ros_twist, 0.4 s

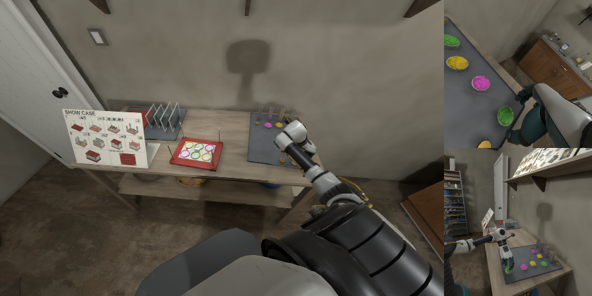R 326 -638 77, 0 0 -100, -36 -93 0, 62, tips 15 9 124, 24 85 125, 6 86 125, -10 40 66, -22 39 60. Base. Camera 64 -43 691, 60 -30 -74, -45 -89 0

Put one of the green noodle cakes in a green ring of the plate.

twist: {linear: {x: -0.004, y: -0.007, z: -0.011}, angular: {x: 0.01, y: 0.00, z: -0.03}}
gripper: {position: 0.062}
thumb: {thumb_x: 0.000, thumb_y: 0.000, thumb_z: 0.000}
index: {index_x: 0.000, index_y: 0.000, index_z: 0.000}
middle: {middle_x: 0.000, middle_y: 0.000, middle_z: 0.000}
ring: {ring_x: 0.000, ring_y: 0.000, ring_z: 0.000}
little: {little_x: 0.000, little_y: 0.000, little_z: 0.000}
cmd_vel: {linear: {x: 0.000, y: 0.000}, angular: {z: 0.000}}
